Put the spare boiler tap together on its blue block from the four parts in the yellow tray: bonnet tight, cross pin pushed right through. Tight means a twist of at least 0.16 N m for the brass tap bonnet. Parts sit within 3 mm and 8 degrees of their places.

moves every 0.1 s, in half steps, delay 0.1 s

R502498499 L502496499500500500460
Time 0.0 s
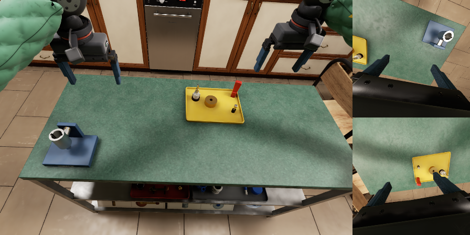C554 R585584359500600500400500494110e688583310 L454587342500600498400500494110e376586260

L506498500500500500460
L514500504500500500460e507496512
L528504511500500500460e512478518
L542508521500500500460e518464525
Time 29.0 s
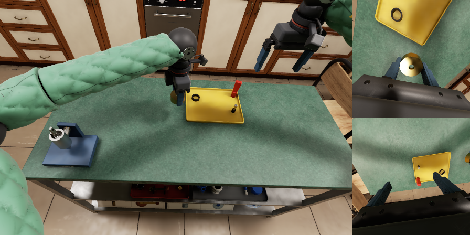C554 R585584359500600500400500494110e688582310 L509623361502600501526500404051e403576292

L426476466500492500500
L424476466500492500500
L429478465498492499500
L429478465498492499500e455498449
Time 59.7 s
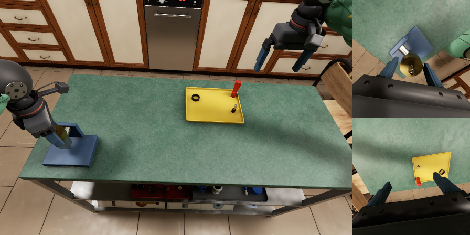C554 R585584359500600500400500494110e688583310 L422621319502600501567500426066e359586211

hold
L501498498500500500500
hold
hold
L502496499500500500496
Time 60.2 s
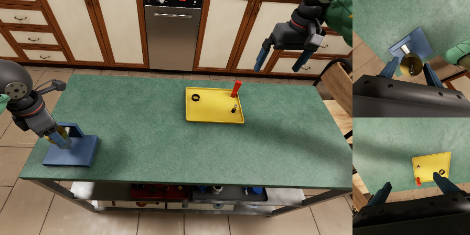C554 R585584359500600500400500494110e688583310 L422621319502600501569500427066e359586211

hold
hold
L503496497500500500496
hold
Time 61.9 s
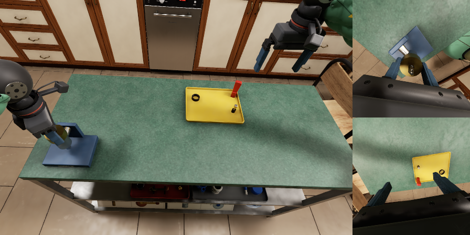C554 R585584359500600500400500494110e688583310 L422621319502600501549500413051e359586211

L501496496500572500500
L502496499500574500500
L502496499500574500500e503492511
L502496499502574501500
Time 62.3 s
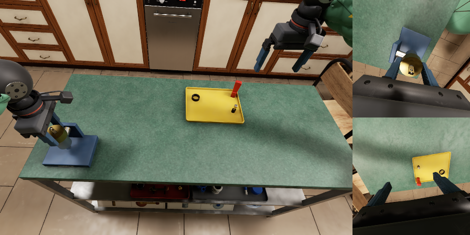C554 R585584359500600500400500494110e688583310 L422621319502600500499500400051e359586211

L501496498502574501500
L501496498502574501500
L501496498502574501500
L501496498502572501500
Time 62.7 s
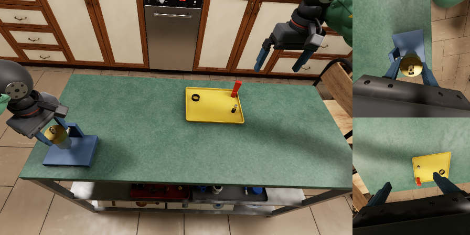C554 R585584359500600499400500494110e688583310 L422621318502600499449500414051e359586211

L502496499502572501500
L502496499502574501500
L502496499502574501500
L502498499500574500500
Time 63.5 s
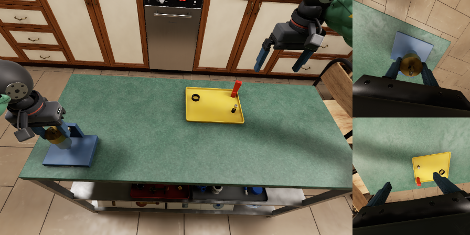C554 R585584359500600500400500494110e688583310 L421621318500600498400500501051e359586211

L502498499502574501500
L502498499500574500500
L502498499500574500500
L502498499502574501500
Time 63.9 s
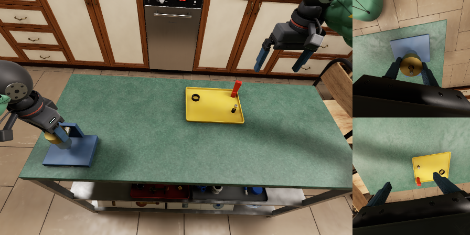C554 R585584359500600500400500494110e688583310 L421621318499600499414500551051e359587211

L502498499502574501500
L502498499500572500500e502498509
L502498499500574500500
L504498499502572501500
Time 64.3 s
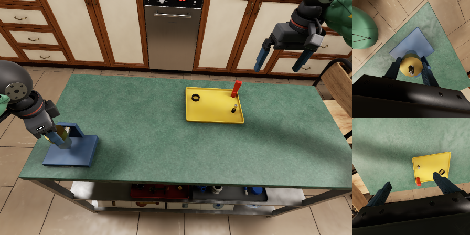C554 R585584359500600500400500494110e688583310 L421621319499600500456500590051e359587211

L502498499502574501500
L502498499502574501500
L502498499502574501500
L504498499502576501500e502498509
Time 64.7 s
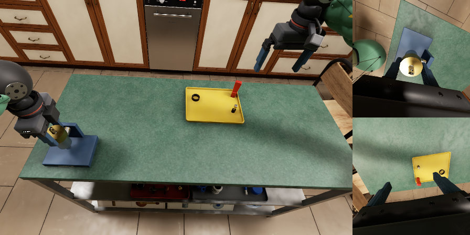C554 R585584359500600499400500494110e688583310 L421621319499600500507500600051e359587211

L504496499502574501500
L505496497502574501500
L505496497502574501500
L505498497502574501500
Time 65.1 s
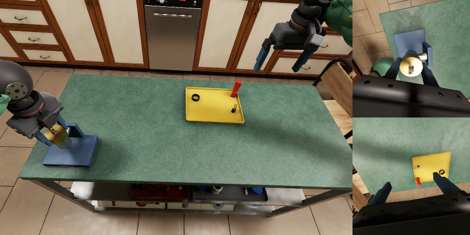C554 R585584359500600499400500494110e688583310 L421621319499600501551500586051e359587211

L503498497500572500500
L503498497500572500500e504494509
L503498497500572500500
L503496497500574500500
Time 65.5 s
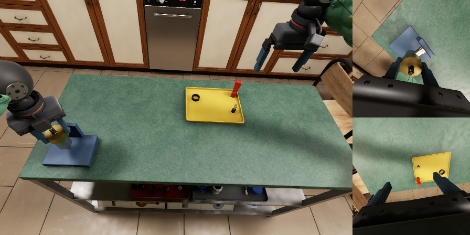C554 R585584359500600500400500494110e688583310 L421621320499600502587500550051e359586211

L503496497500574500500
L503496497500574500500
L503496497500572500500
L503498497500560500500
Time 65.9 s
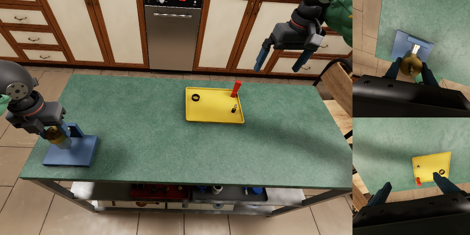C554 R585584359500600499400500494110e688583310 L422621320500600502600500493051e359587211

L503498497500544500500
L503496497500526500500
hold
hold
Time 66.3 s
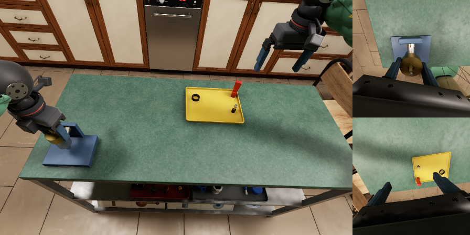C554 R585584359500600500400500494110e688583310 L422621319501600502596500472051e359587211

hold
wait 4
L503496497500500500515
hold
hold
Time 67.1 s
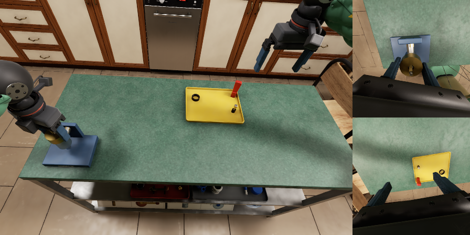C554 R585584359500600500400500494110e688583310 L422621319501600502596500471066e359587211

hold
L500498500500498500500
L501498498500482500500
L502496499500460500500
L502496499500432500500
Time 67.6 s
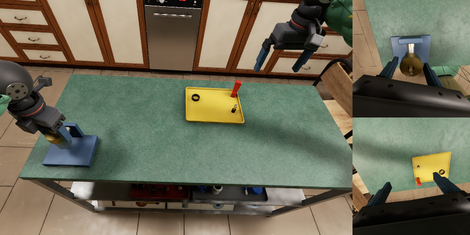C554 R585584359500600499400500494110e688583310 L422621319501600502598499479066e359587211

L502496499500408500500e502492507
L502496499500394500500
L502494499500392500500
L502498499500390500500
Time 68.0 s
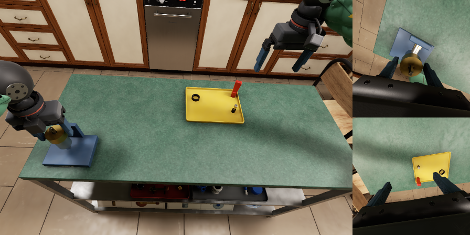C554 R585584359500600500400500494110e688583310 L422621320500600502591499542066e359586211

L501496498500390500500
L501496498500394500500
L502496499500392500500
L502496499500390500500
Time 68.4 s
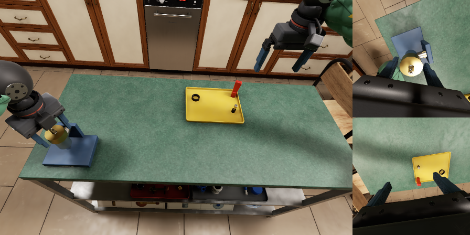C554 R585584359500600500400500494110e688583310 L421621319499600501527499596066e359587211

L502496499500390500500e502496509
L501496498500392500500
L501496498500392500500
L501496496500390500500
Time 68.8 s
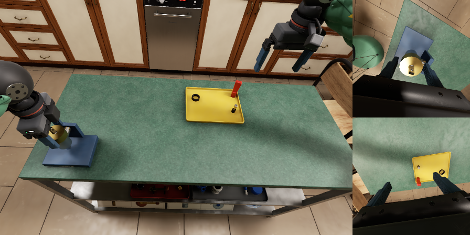C554 R585584359500600500400500494110e688583310 L421621319499600500452499588066e359587211

L503496497500392500500
L502496499500392500500
L502498499501392498500e503496511
L502496499501394498500
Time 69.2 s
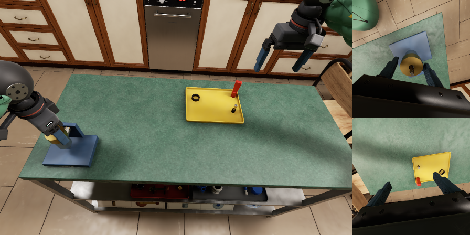C554 R585584359500600500400500494110e688583310 L421621319499600499408499538066e359587211

L503494497500394500500
L502498499498394499500
L501498498500392500500
L501496498500392500500e502494507
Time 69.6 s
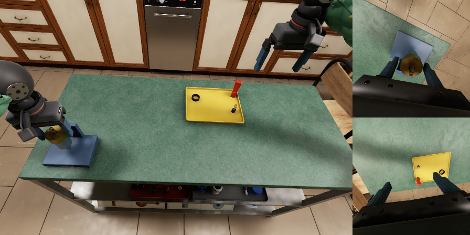C554 R585584359500600499400500494110e688583310 L422621318501600499411500455066e359587211

L501496496500394500500
L502494499500394500500
L502498499500390500500
L502498499500394500500
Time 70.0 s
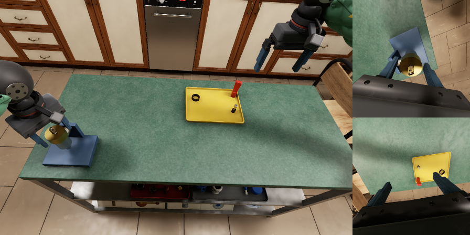C554 R585584359500600500400500494110e688583310 L422621318501600499467500406066e359586211

L502496499500392500500
L502494499500394500500
L502496499500394500500e500498506
L501498498500410500500
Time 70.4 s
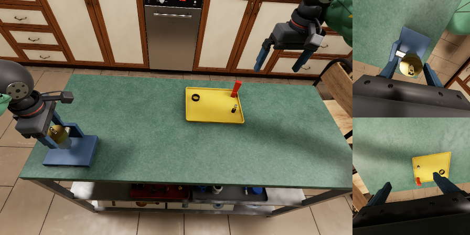C554 R585584359500600500400500494110e688583310 L422621319502600500532499405066e359586211

L501496498502430501500
L502496499502460501500
hold
L502496499500498500500
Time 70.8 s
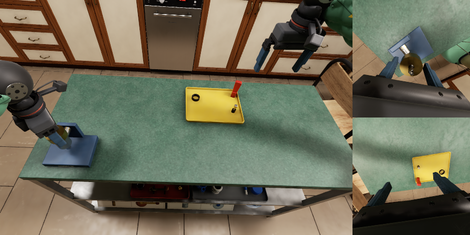C554 R585584359500600500400500494110e688583310 L422621319501600501569500428066e359586211

hold
L502496499500500500497
hold
hold
L501496498500500500497
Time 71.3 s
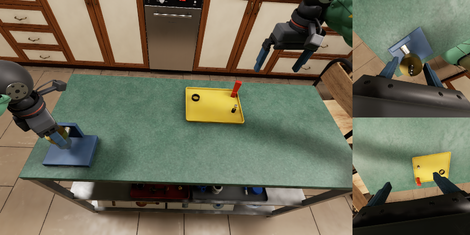C554 R585584359500600499400500494110e688583310 L422621319502600501569500428063e359586211

hold
L501496498500500500497
hold
L503498497500500500497
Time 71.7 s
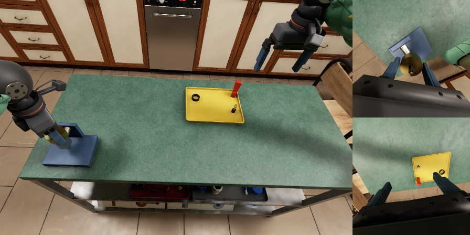C554 R585584359500600500400500494110e688583310 L422621319502600501569500428057e359586211

hold
L502496499500500500497
hold
L502496499500500500497
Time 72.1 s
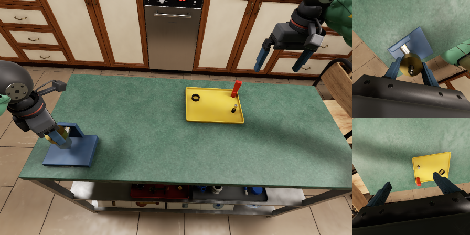C554 R585584359500600500400500494110e688583310 L422621319502600501569499428051e359586211

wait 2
L502496499500502500500
L502496499500512500500
L503496497500526500500
L503496497500546500500
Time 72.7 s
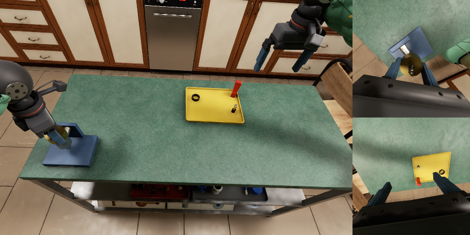C554 R585584359500600500400500494110e688583310 L422621319502600501562500422051e359587211

L503496497502562501500
L503496497502572501500e504494509
L503496497500574500500
L502496499500574500500
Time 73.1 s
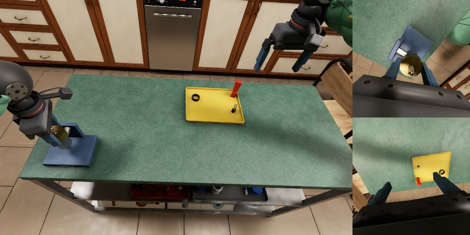C554 R585584359500600500400500494110e688583310 L422621319502600501520500402051e359586211

L502496499500574500500
L502496499500574500500
L502496499499574502500
L502496499502574501500
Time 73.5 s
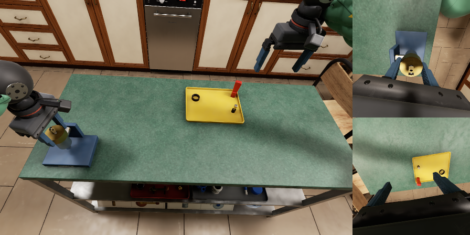C554 R585584359500600500400500494110e688583310 L422621318502600499468500405051e359586211

L503496497500572500500
L503496497500574500500
L502496499500574500500
L502496499502574501500e502494507
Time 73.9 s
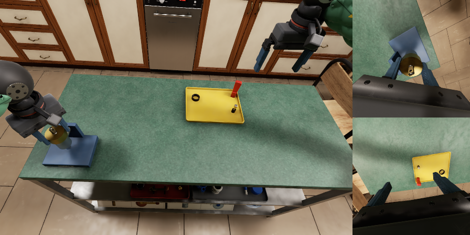C554 R585584359500600499400500494110e688583310 L422621318501600499425500434051e359587211

L502496499502574501500
L502496499500576500500
L502496499500576500500
L502498499500574500500
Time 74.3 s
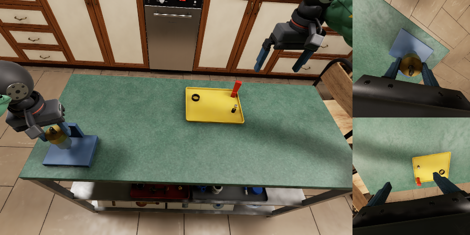C554 R585584359500600500400500494110e688583310 L421621318500600498402500479052e359586211

L502498499502576501500
L502498501502574501500
L502498499500574500500
L502498499500564500500
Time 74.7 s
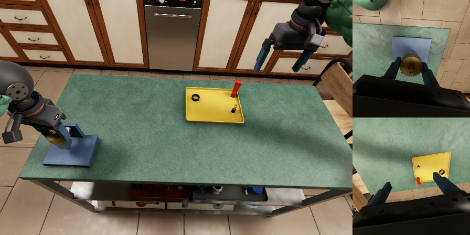C554 R585584359500600500400500494110e688583310 L421621318499600499407500536052e359587211

L504498499500550500500
L504498499500530500500
hold
L502496499502504501507
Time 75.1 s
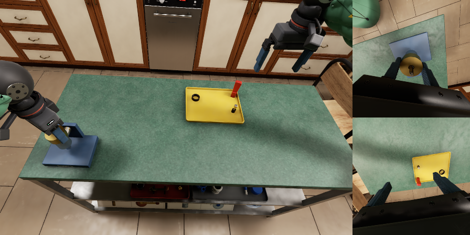C554 R585584359500600500400500494110e688583310 L421622319499600499414500551052e359587211

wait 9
L503496497500502500505
hold
L502496499500506500500
L502496499500512500500
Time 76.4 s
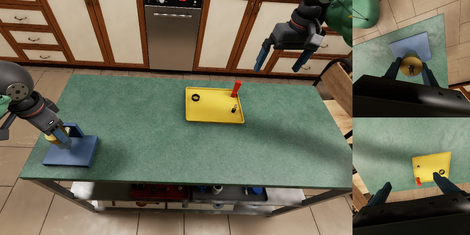C554 R585584359500600499400500494110e688583310 L421622319499600499415500552052e359587211

L502496499500520500500
L502496499500524500500
L502496499500526500500e503494511
L502496499500528500500
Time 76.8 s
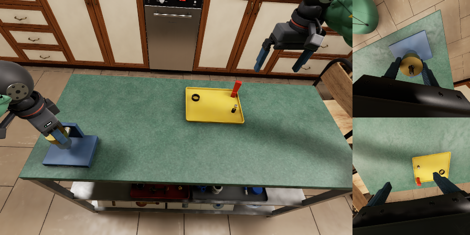C554 R585584359500600500400500494110e688583310 L421621319499600499423500563053e359587211

L502496499502528501500
L502496499502528501500
L503496497500526500500
L502496499500526500500
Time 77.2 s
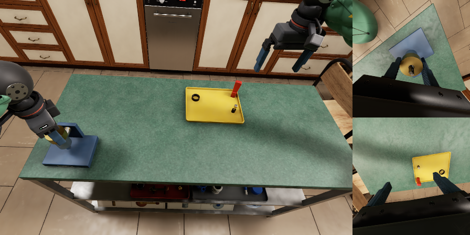C554 R585584359500600500400500494110e688583310 L421621319499600499436500576052e359587211

L502496499500520500500
L502496499502514501500
L502496499500510500505
hold
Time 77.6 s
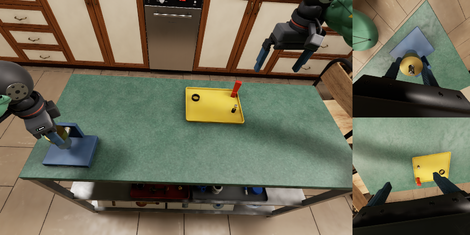C554 R585584359500600500400500494110e688583310 L421621319499600500444500583051e359587211

hold
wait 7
L501496498499506502500
L501496498499508502500
L501496498500514500500
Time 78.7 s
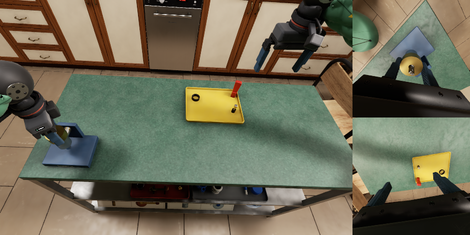C554 R585584359500600500400500494110e688583310 L421621319499600499445500584051e359587211

L502496499502518501500
L502496499502520501500
L502496499500520500500
L502496499500516500500
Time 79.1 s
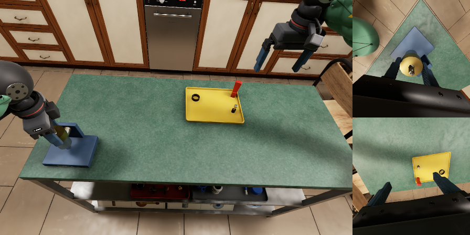C554 R585584359500600500400500494110e688583311 L421621319499600499455500589053e359587211

L502496499502512501505
L502496499500508500500
hold
hold
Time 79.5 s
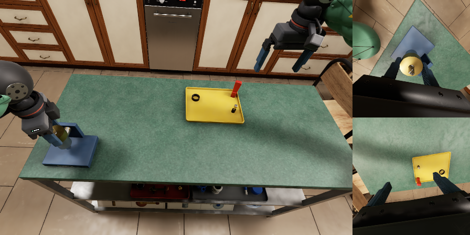C554 R585584359500600500400500494110e688583310 L421621319499600500459500591053e359587211

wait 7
L501496498502502501514
hold
hold
hold
hold
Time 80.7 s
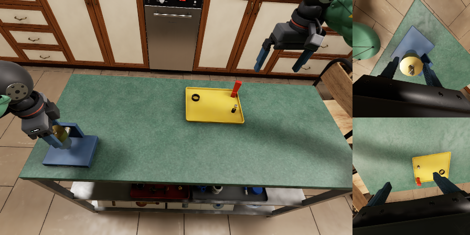C554 R585584359500600499400500494110e688583310 L421621319499600500459500591067e359587211

hold
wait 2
R503498497500500500460e498496501 L502488499
R503500495500502500460e503484497 L502476499500496500500
R504500491500504500460e508484494 L502454499500492500500
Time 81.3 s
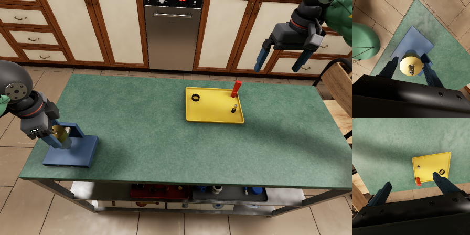C554 R585585359500600499400500495076e689581310 L421619319499600500458499591067e359586211

R507500487502508501460e508482492 L502438499500488500500
R507502487500508500463e511484490 L508426500500484500500e505480528
R510504486500510500500e511484490 L515428504500480500500
R508504486499510502500e511484490 L538446514500474500500
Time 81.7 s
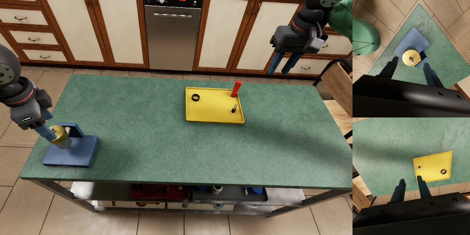C554 R586586356500600500400500501032e692577307 L423605320499600500447499585067e359583214

R508504484499510502500e513486489 L557474525498470501500
R508504484500510500500e511486490 L574494534498466501500
R508506486500510500500e511486490 L580504535500466500500
R506504485500510500500e509480490 L582506534501466498500
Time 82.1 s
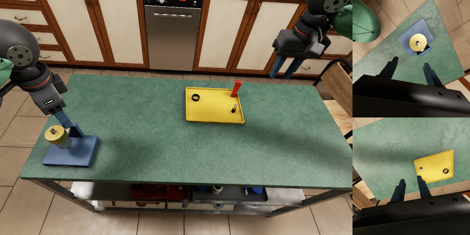C554 R587587354500600499400500508032e695573304 L435604326499600499431500572067e363580228

R506500483500510500500e509480490 L582504534500466500500
R509502482500508500500e509484490 L582504534500466500500
R508504484500510500500e509484490 L584504536502466501500
R508504484502510501500e509482488 L584504536502466501500
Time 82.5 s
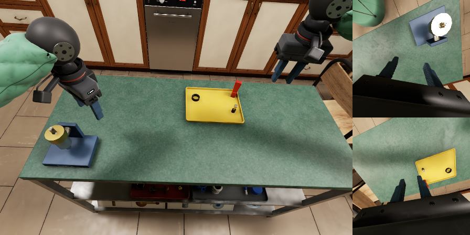C554 R588588351500600499401500515032e698568301 L452606333499600499415500553067e368576243

R508504486500510500500e509486490 L584504534500466500500
R508504486499510502500e506496493 L586504535501466498500
R506502485499510502500 L585504537501466498500
R506502483500508500500 L582504536500466500500
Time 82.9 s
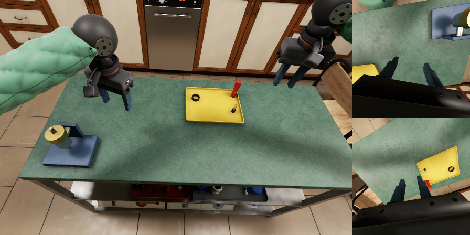C554 R590590348500600499402500522032e701566298 L469607341500600499405500531067e376574258

R506502483500508500500 L585504537500466500500
R508504486500508500500 L585504537502466501500
R507504487500508500500 L584506536502466499500
R505502489500506500500 L582506536501466498500
